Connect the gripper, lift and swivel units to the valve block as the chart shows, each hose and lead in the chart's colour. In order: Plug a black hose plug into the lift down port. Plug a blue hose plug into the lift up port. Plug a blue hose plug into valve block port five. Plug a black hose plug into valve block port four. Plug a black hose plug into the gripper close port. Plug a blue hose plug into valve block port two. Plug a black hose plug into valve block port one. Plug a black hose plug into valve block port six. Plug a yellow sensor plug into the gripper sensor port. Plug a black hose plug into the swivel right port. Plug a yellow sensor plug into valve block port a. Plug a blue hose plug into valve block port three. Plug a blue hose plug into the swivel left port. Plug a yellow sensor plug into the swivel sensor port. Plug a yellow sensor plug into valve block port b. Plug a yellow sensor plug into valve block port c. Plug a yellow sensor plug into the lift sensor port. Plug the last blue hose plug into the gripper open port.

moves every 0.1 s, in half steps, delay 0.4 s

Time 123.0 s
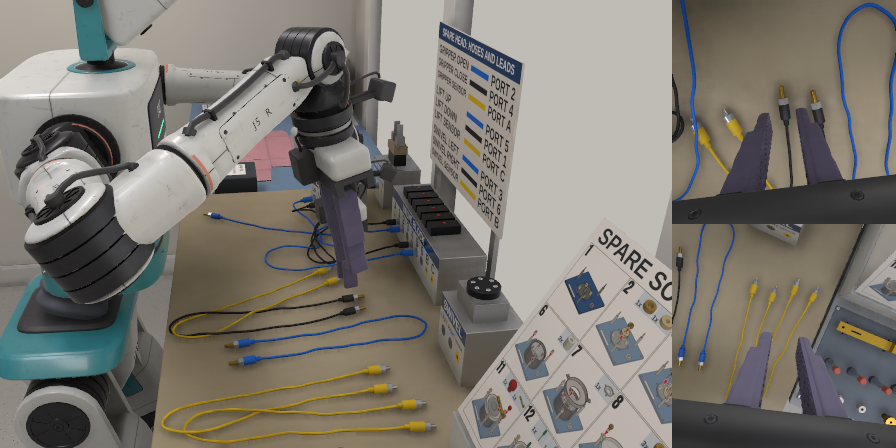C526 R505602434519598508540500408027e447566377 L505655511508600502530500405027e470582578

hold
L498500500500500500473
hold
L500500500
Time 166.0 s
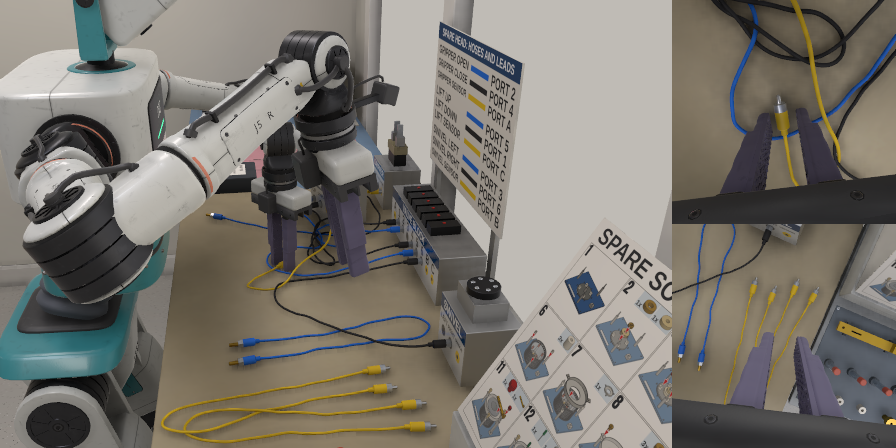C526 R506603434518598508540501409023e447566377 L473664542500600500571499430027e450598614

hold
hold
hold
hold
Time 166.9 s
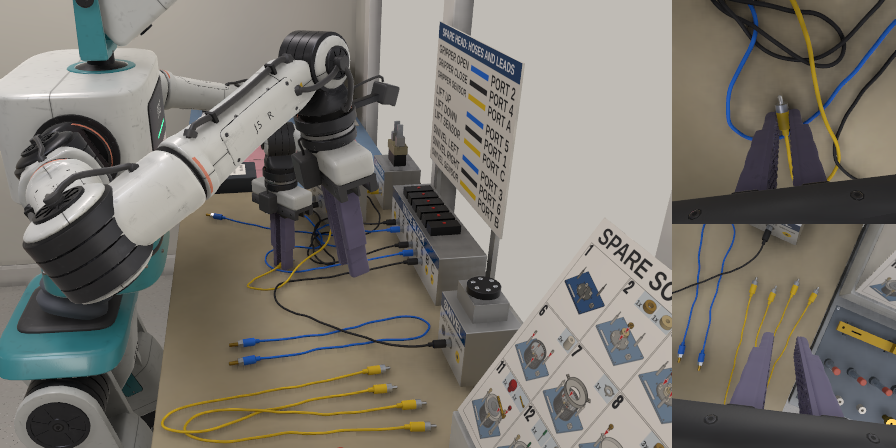C526 R506603434518598508540501409023e447566377 L473664542500600500571500430012e450598614

L570448530500520500500
L591478539500526500500e506474499
L595494550500530500500e504482499
L593498560500530498500e502486500
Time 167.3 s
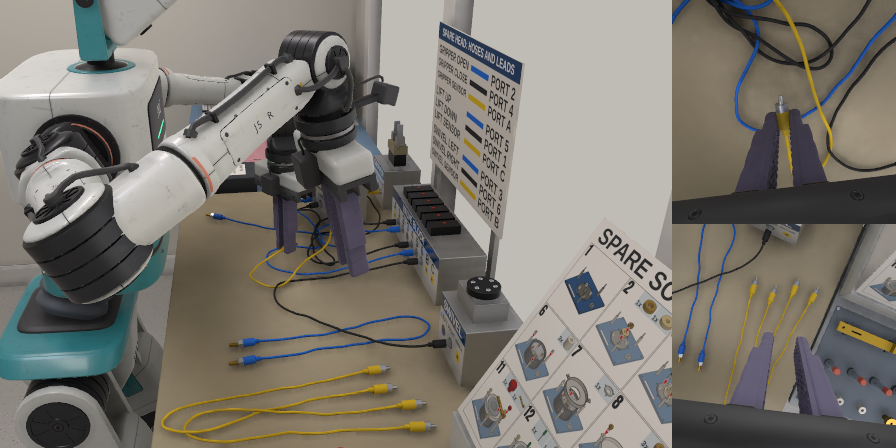C526 R506603434518598508540501409023e447566377 L476653543500600500569500427012e451594614

L586500569501530496500
L578500578501530496500
L573494583501530496500
L568484582502528498500
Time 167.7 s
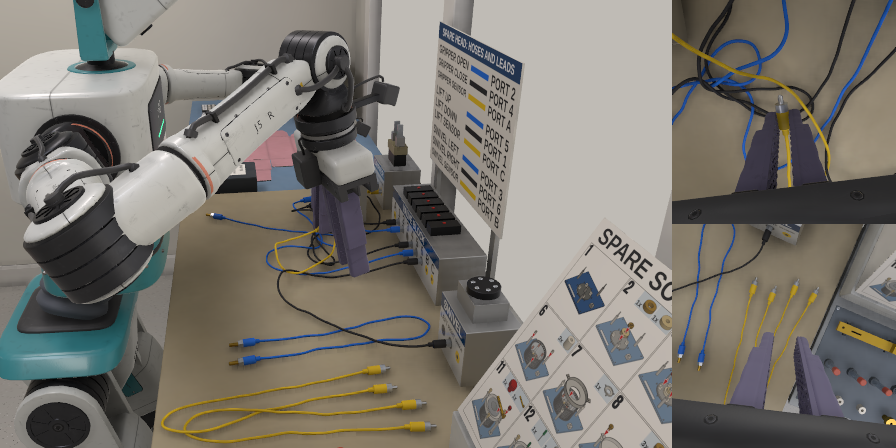C526 R506603434518598508540500409023e447566377 L495648553498600499553500415012e453588614

L557474572502526498500
L549472561500522498500
L535496544502514498500
L522526528502510498500
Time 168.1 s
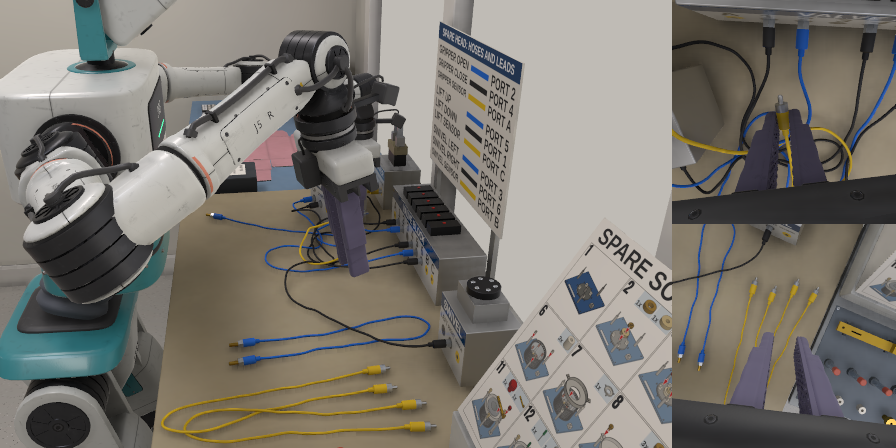C526 R506603434518598508540500409023e447566377 L512647570500600499533499406012e452586615

L514544516
L508546511500504498500
L505544507
L502538502e500508500
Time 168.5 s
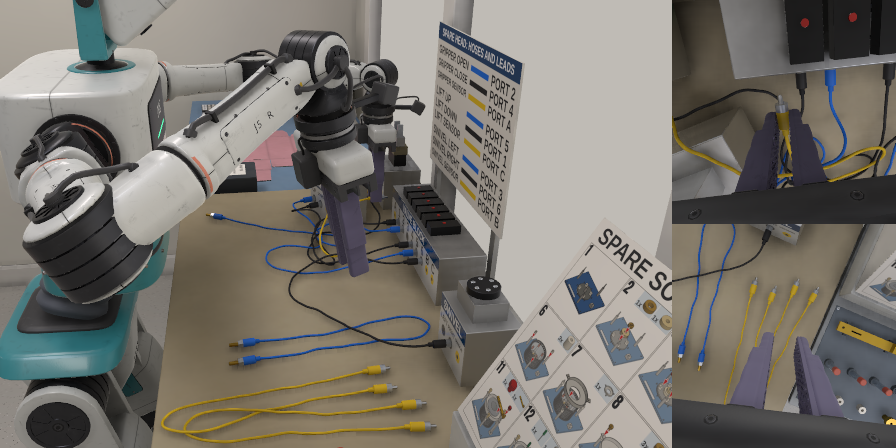C526 R506603434518598508540501409023e447566377 L521646582500600500519500402012e453584614

L500522500e500504500
hold
L500500500
hold
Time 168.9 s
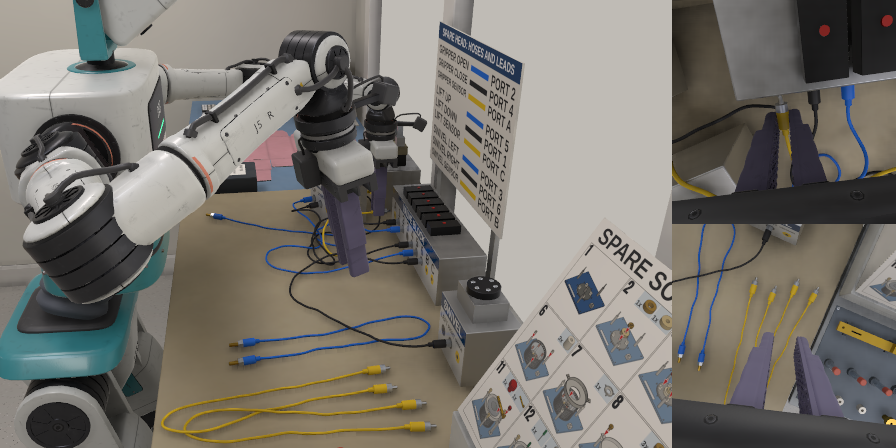C526 R506603434518598508540501409023e447566377 L523655584500600500517500401012e453588613

hold
hold
hold
L506500501
L514498502500500498500
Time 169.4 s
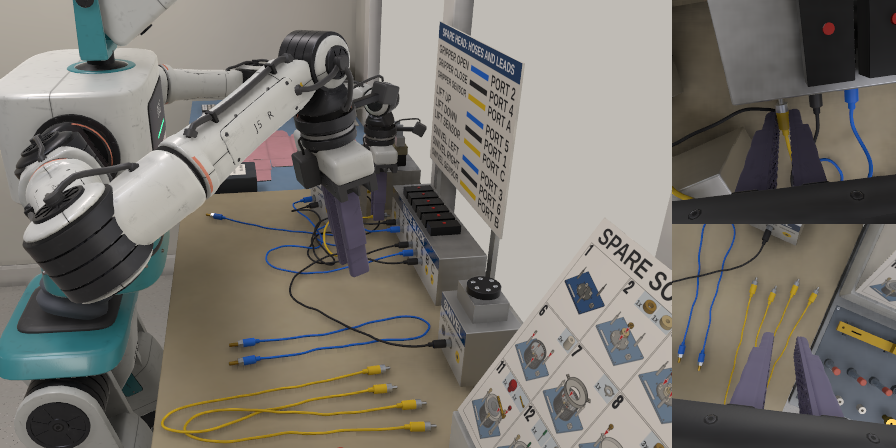C526 R506603434518598508540501409023e447566377 L523656584501600500517500401012e453588614

L512498502
L508500501
L508500501
L510500502
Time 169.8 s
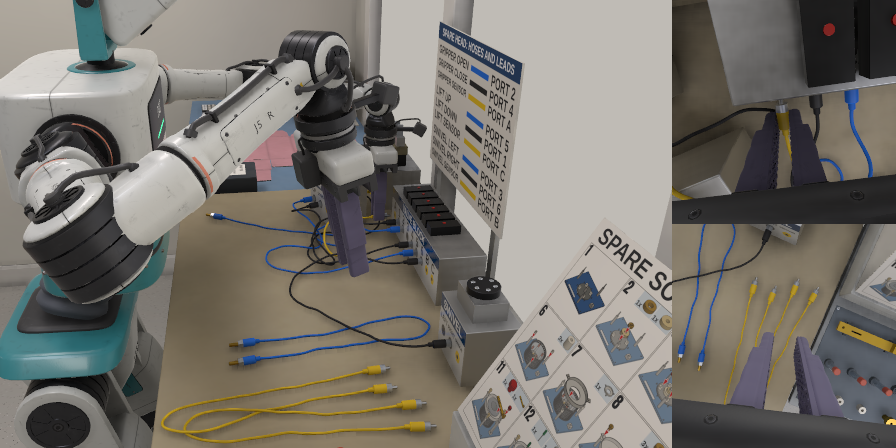C526 R506603434518598508540501409023e447566377 L523656584501600500517500401012e453588613

hold
L506498501
hold
hold
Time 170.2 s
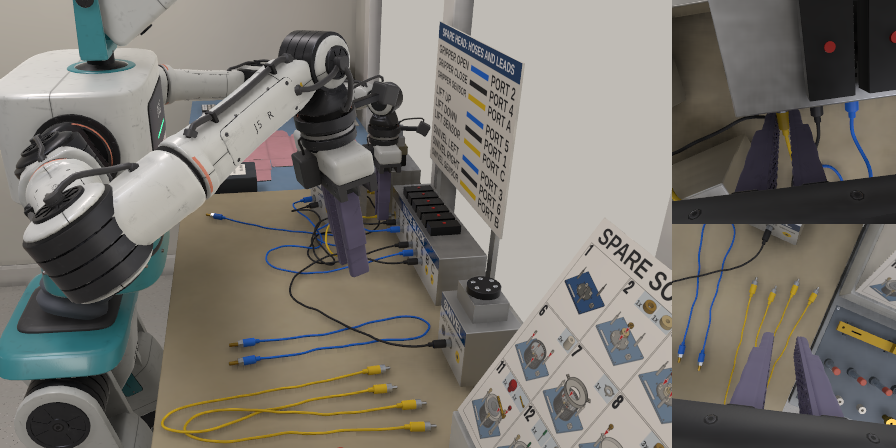C526 R506603434518598508540501409023e447566377 L525656584501600500517500401012e454588612

L508500501
L512500502501500496500
L514500502
L516500503501500494500
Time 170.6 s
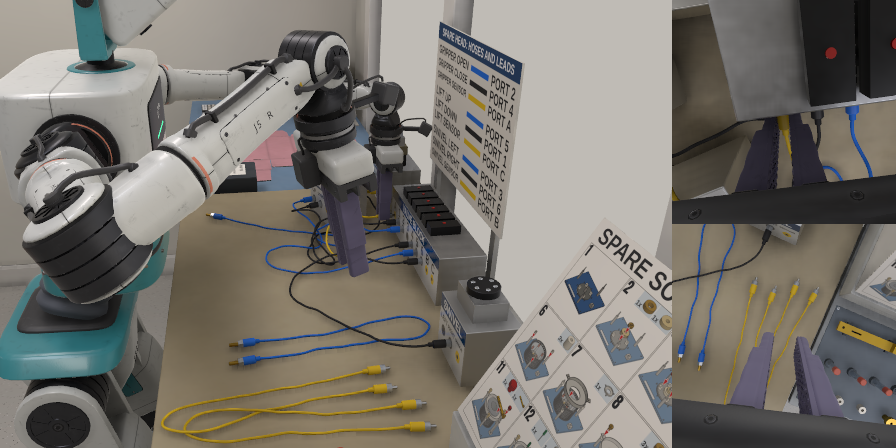C526 R506603434518598508540501409023e447566377 L526656584501600500517500401012e455588611

L518500503
L520500503501500494500
L522500504
L518500503501500494500
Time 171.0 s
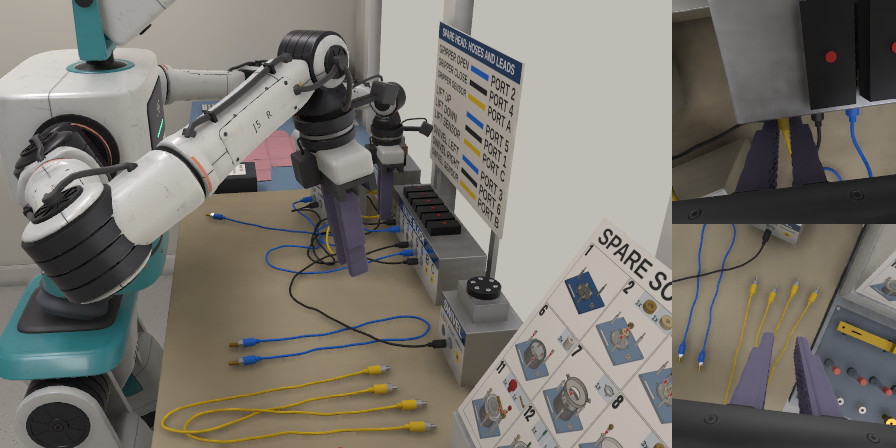C526 R506603434518598508540500409023e447566377 L526656585501600500517500401012e455588611

hold
hold
L508500501
L502498500500500498500
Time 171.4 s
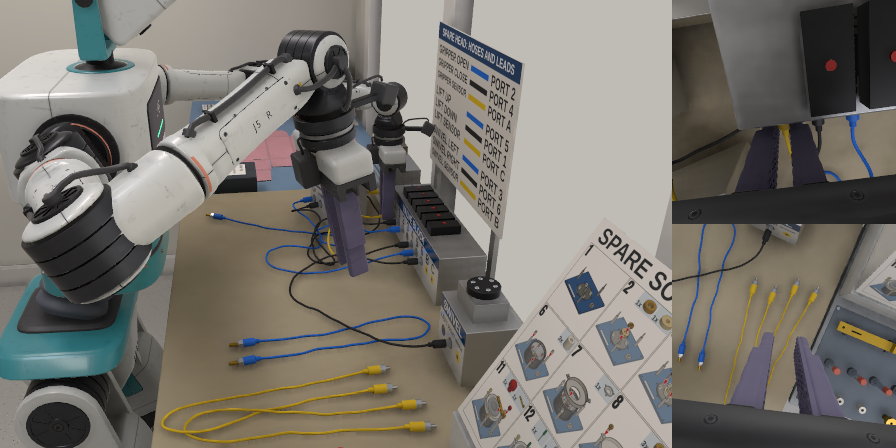C526 R506603434518598508540500409023e447566377 L528656585501600500517500401012e456588610

L498498500500500500500
L494498499500500502500
hold
hold
L498498500500500500500
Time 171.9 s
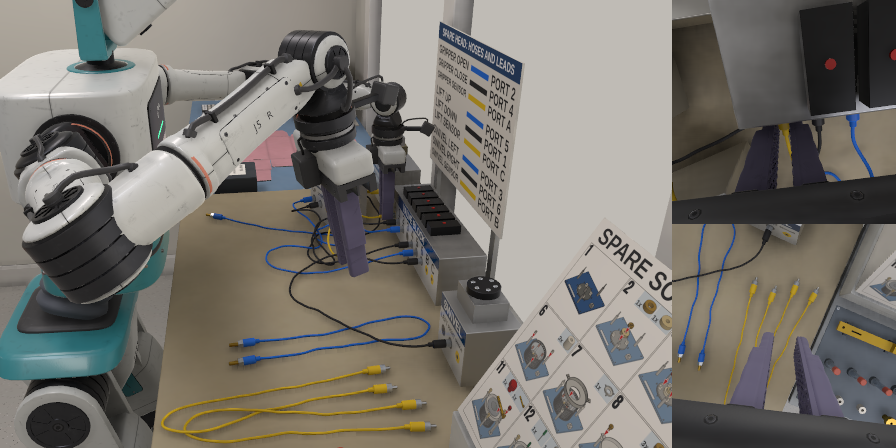C526 R506603434518598508540501409023e447566377 L528656585502600501517500401012e456588610

hold
hold
hold
L500500500
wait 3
L500500500500500500511
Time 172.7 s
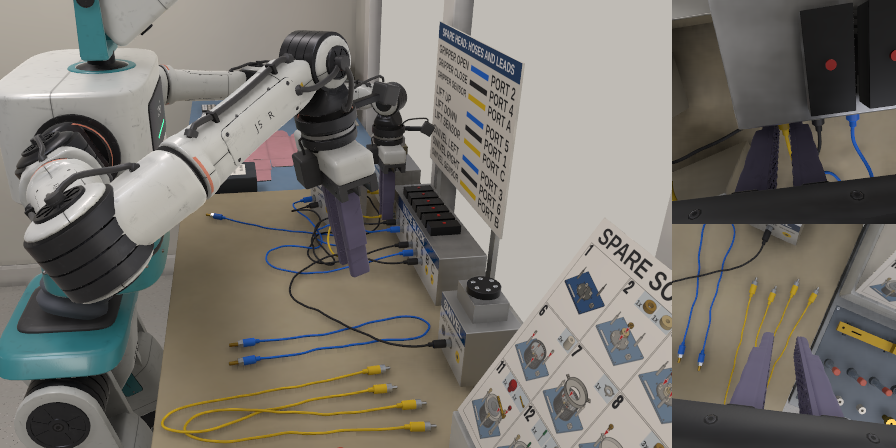C526 R506603434518598508540501409023e447566377 L527656585502600500517500401012e456588610

hold
hold
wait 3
L494476499500500502500
L487456496500502502500
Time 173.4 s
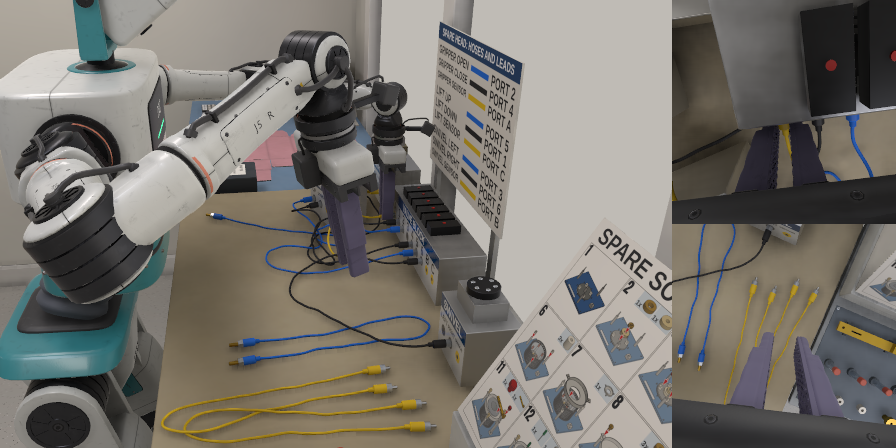C526 R506603434518598508540501409023e447566377 L527656585501600500517500401020e456588610

L475464480500514500500
L464488462498528500504
L463498453498536500500
L469500452500538500500
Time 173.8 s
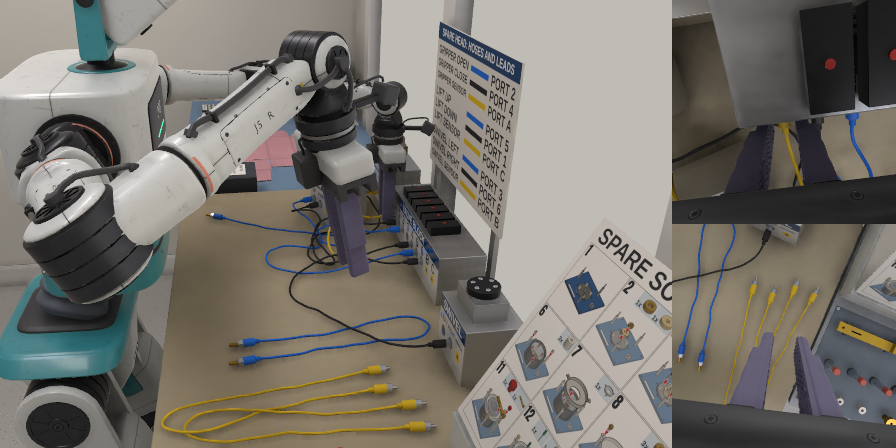C526 R506603434518598508540501409023e447566377 L527654585501600500517500401023e456587610

L471500453500538500500
L473500453500538500500
L473500453498536500500
L473500453498536502500e505496495
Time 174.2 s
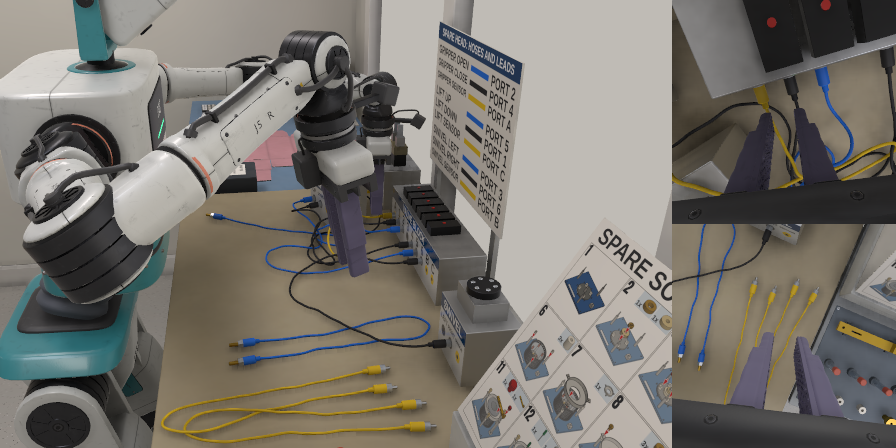C526 R506603434518598508540501409023e447566377 L520649578502600500499500400023e453586614

L473500453500538502500
L476498451500538500500
L474500451498538500500
L473500453498538500500
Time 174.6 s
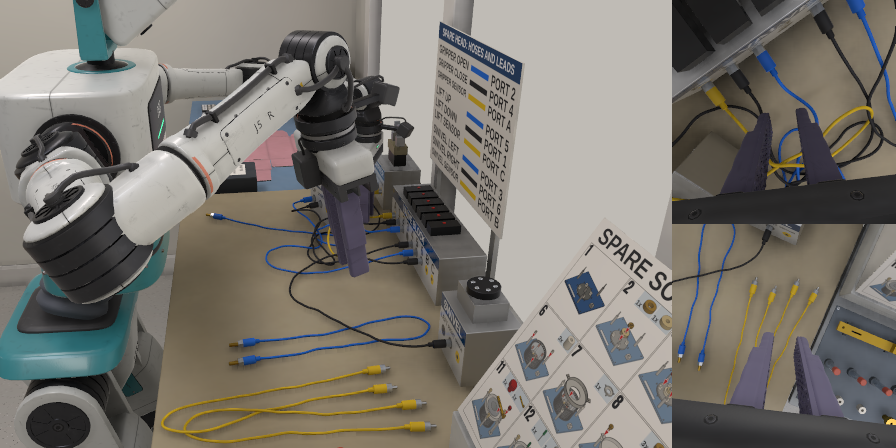C526 R506603434518598508540501409023e447566377 L514649567502600499471500404027e453587614

L473498453500538500500
L473498453500538500500
L475498453498538500500
L473500453498538500500
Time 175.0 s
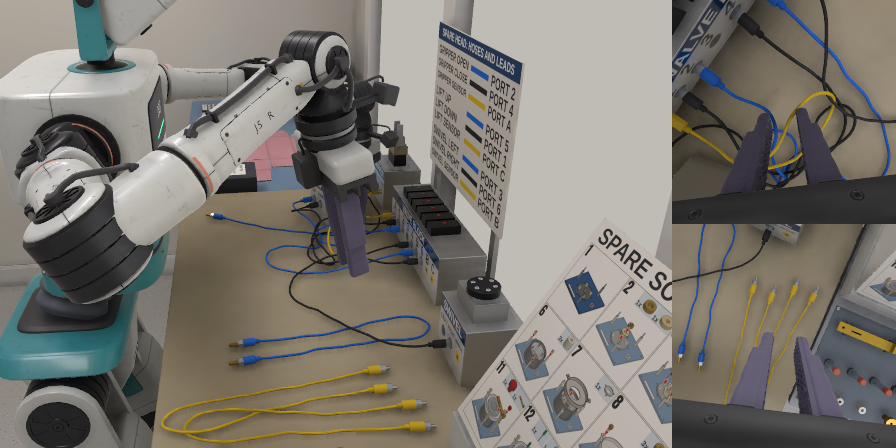C526 R506603434518598508540501409023e447566377 L509649557502600498444500417027e455587612

L473500453498536500500
L473500453500536500500
L474498451500538500500e513494480
L475498453498538500500
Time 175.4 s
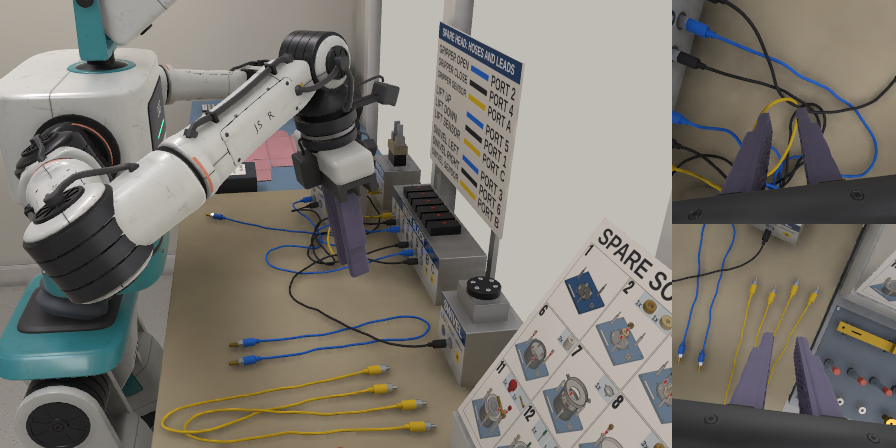C526 R506603434518598508540501409023e447566377 L503649547502600497423500437027e457587609

L475498453498538502500
L473500453498538502500
L473500453498536500500
L473500453498536500500
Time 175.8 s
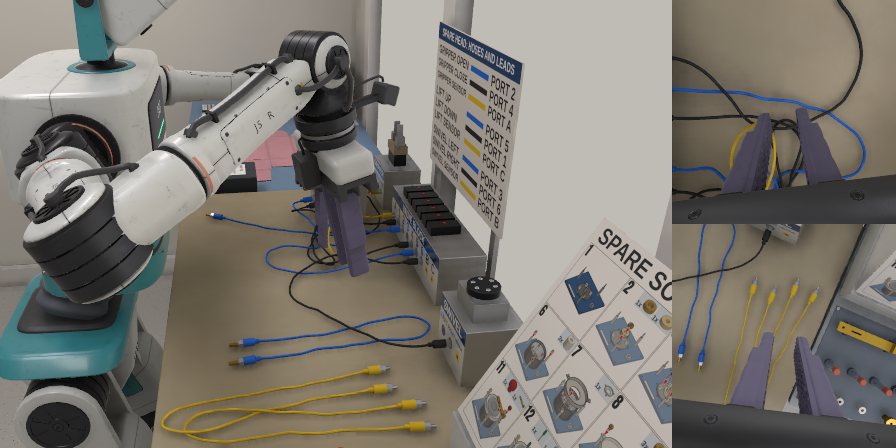C526 R506603434518598508540500409023e447566377 L497648536501600497408500461027e460587604

L475498453500538500500
L475498453500538500500
L473498453498538500500
L473500453498538500500
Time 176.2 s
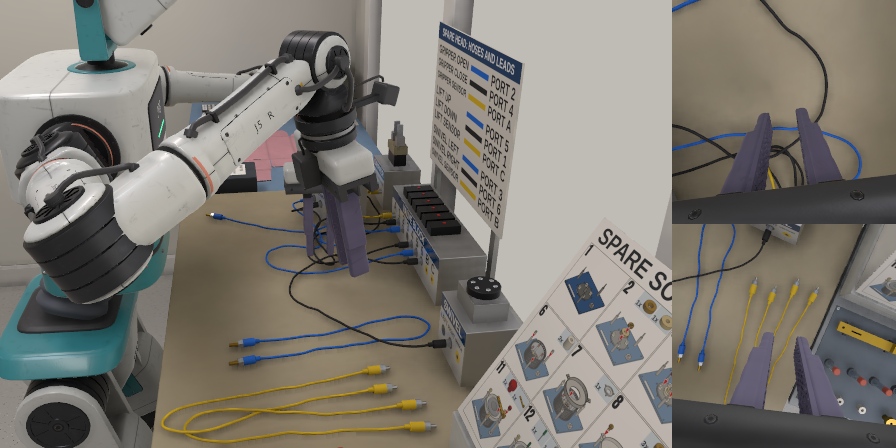C526 R506603434518598508540501409023e447566377 L491648526500600495401499489027e463588598

L473500453498536500500
L474498451498536502500
L474498451500538502500
L473500453500538500500
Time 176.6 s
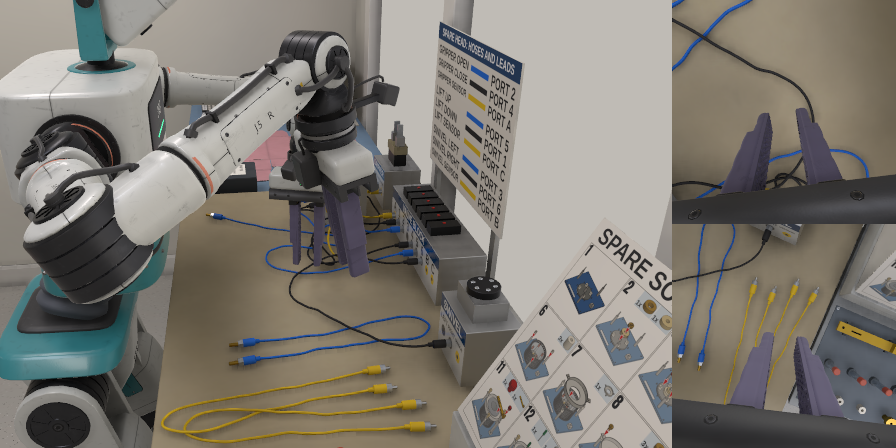C526 R506603434518598508540500409023e447566377 L486648515499600495402500518027e466588591

L475498453498538500500e509492459
L475498453498538502500
L473498453498536502500
L473500453498536500500
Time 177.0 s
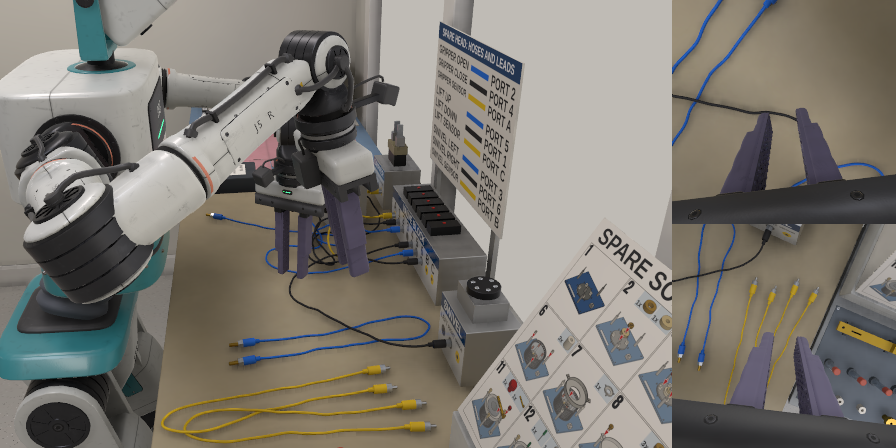C526 R506603434518598508540500409023e447566377 L480648505496600495411499545027e469588582

L473500453498538500500
L473500453500538500500
L473502453500538502500
L475504453498536502500
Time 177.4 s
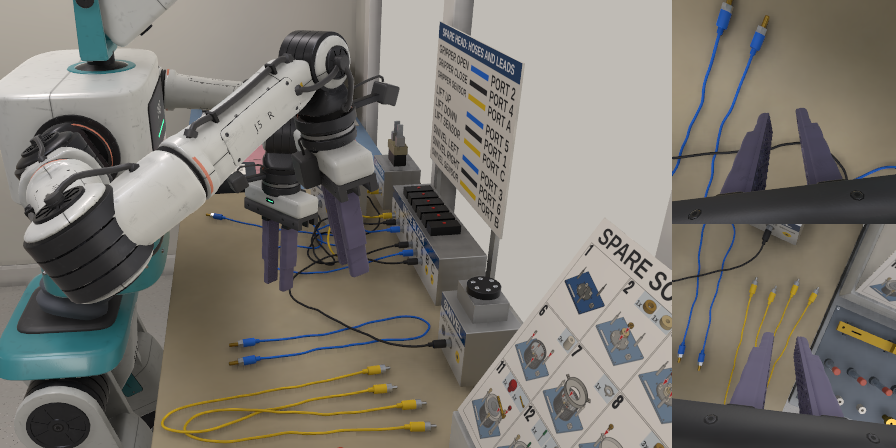C526 R506603434518598508540500409023e447566377 L474647495494600495427499569027e470587572

L478508460498532500500
L481512466498528500500
L486520473498520500500
L491524482500514500500
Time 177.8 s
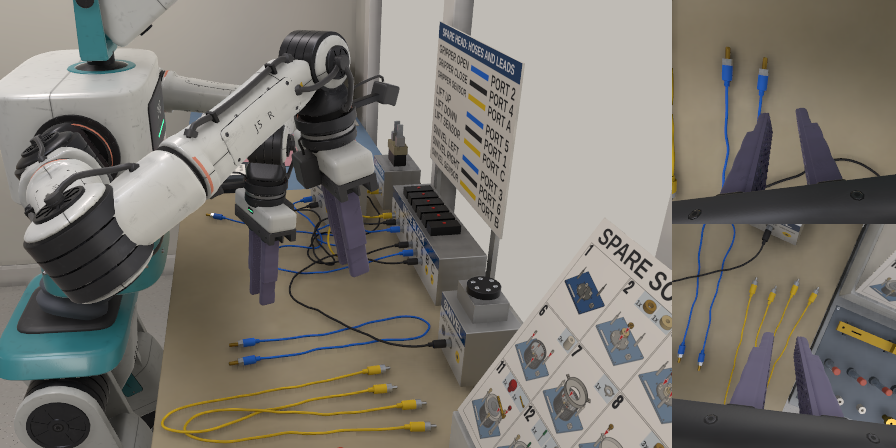C526 R506603434518598508540500409023e447566377 L468648484493600497450499587027e470587561

L495516491
L498506498
L500500500498500500500
hold
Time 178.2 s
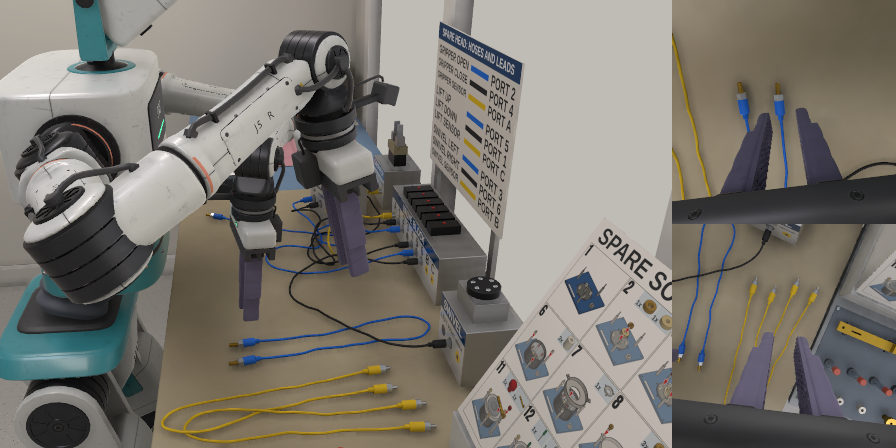C526 R506603434518598508540500409023e447566377 L464651477492600498470500595027e469588553

L502502500
L502518500
L504534501500502500500
L504540501
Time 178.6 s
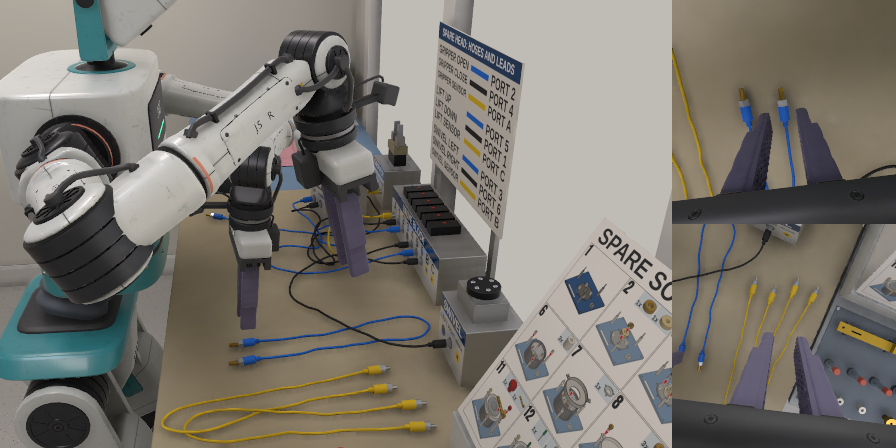C526 R506603434518598508540501409023e447566377 L463653476492600498473500596027e469589552

L504538503
L502532500498500498500
L500526500
L500516500
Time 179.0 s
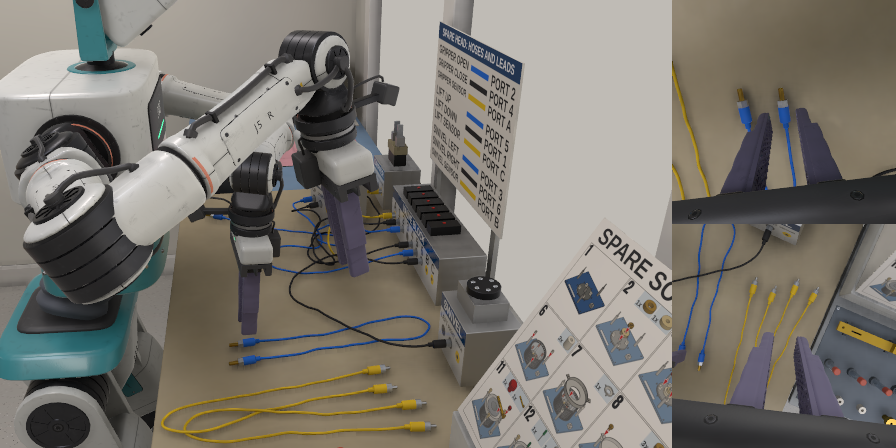C526 R506603434518598508540501409023e447566377 L464656475492600498473500596027e469591552

hold
hold
L500498500500500500473
hold
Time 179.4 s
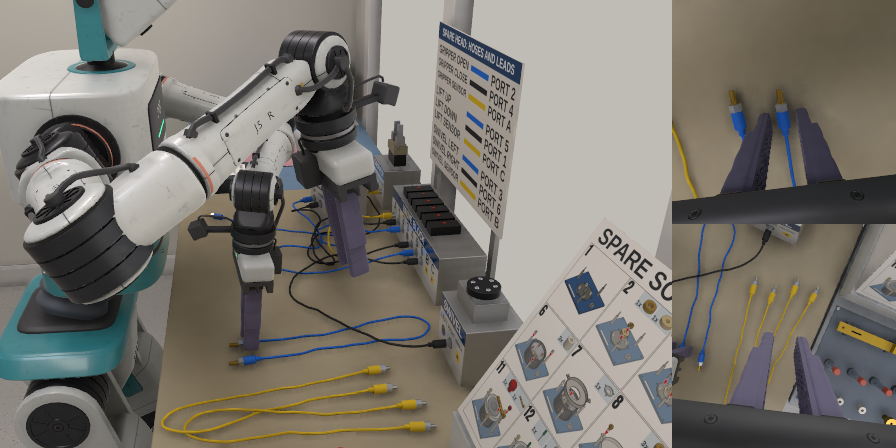C526 R506603434518598508540501409023e447566377 L464664476493600497474501596027e468595553

L500500500
hold
hold
hold
hold
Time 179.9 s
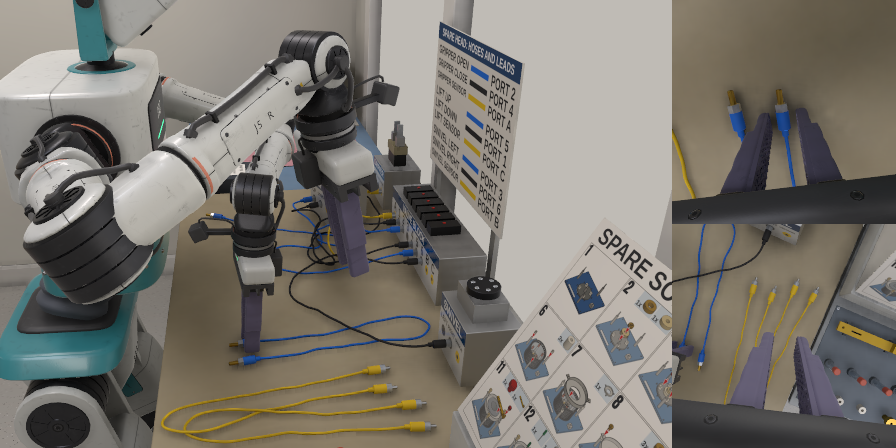C526 R506603434518598508540501409023e447566377 L464664476493600497474501596013e468595553

hold
L500478500
L500454502500498500500e506470501
L507442509500490500500
L513444518500480500500
L520460526500470502500
L523478530500464502500
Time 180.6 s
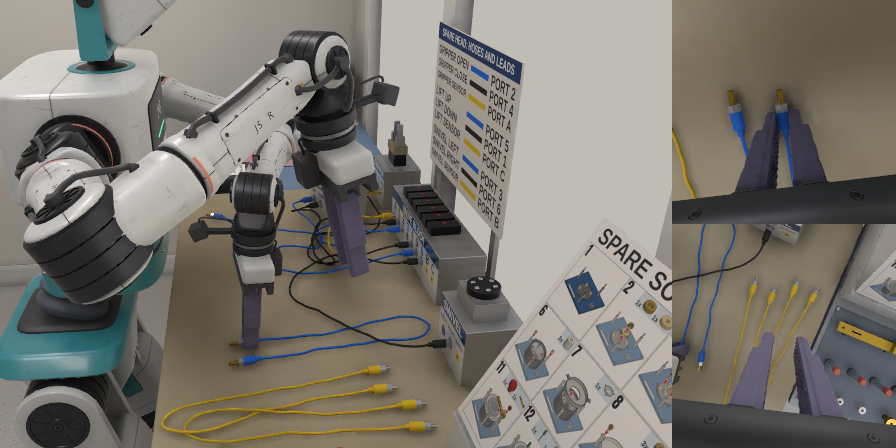C526 R506603434518598508540501409023e447566377 L464663476493600497474501596012e468594553

L525490534502464500500
L527494535502464500500
L527498533500462500500
L527500535500462500500
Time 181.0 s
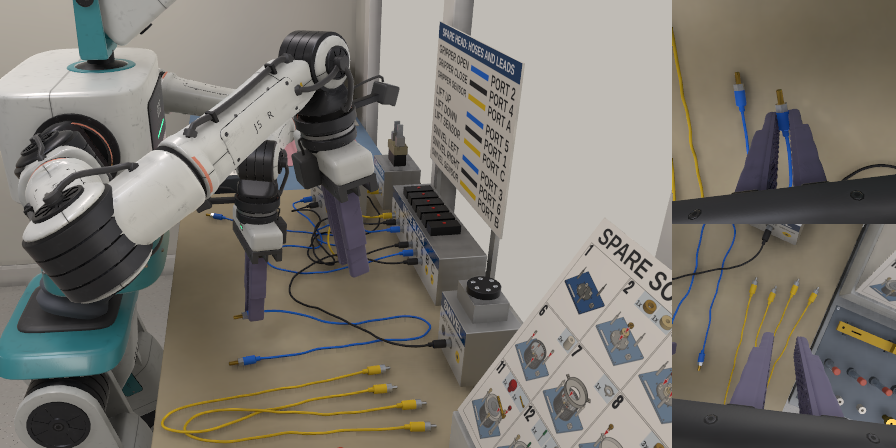C526 R506603434518598508540501409023e447566377 L467651479493600496460501592012e470588557

L525500534500464500500
L525500534500464500500
L527500535500462500500
L527500535502462500500
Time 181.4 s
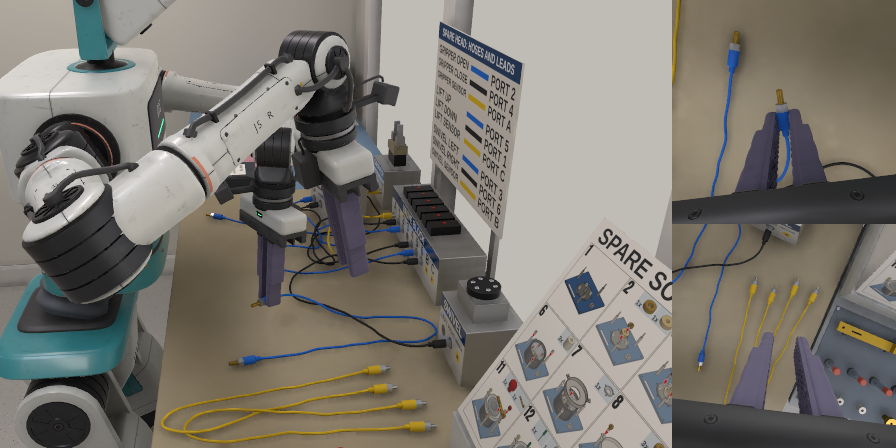C526 R506603434518598508540501409023e447566377 L473650487494600494436501577012e470588565

L527500533502464500500
L527500533500464500500e497494532
L527500535500462500500
L526500537500462500500
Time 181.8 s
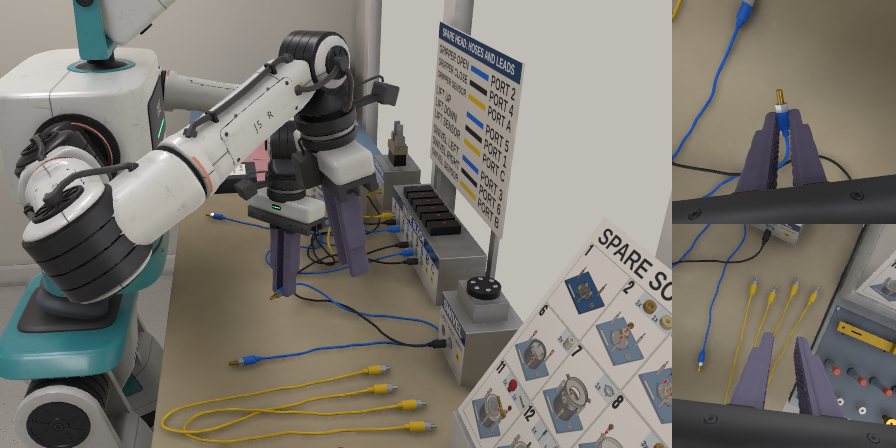C526 R506603434518598509540501409023e447566377 L478650494496600492417501555012e470589574

L527500535500464500500
L525502534500464500500
L527500535500462500500
L527500535500462500500
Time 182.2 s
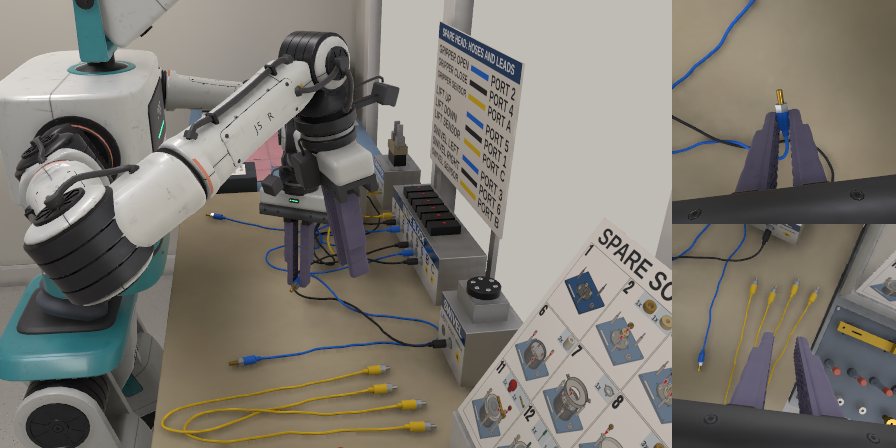C526 R506603434518598509540501409023e447566377 L484650502498600492404501530012e469588580

L527500535500464500500
L527500535500464500500
L527500535500462500500
L526500537500462500500
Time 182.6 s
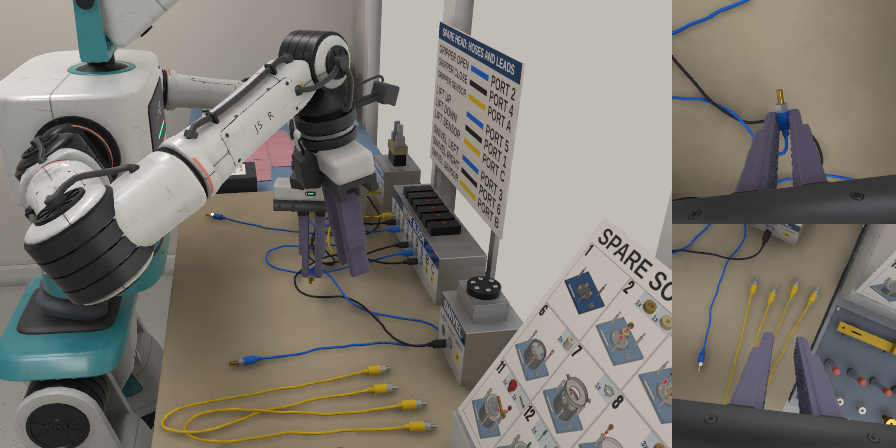C526 R506603434518598508540501409023e447566377 L490650510500600491400501502012e467589587

L527500535500464500500
L527500535500464500500
L527500535500464500500
L526500537502462500500e493490517
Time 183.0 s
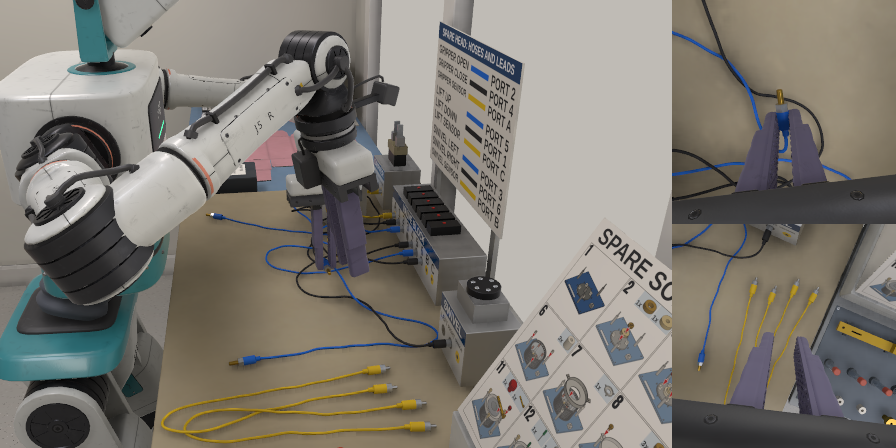C526 R506603434518598508540501409023e447566377 L496650518503600491405500470012e465590593

L527500535502462500500
L527500535500464500500
L527500535500464500500
L527500535500462500500
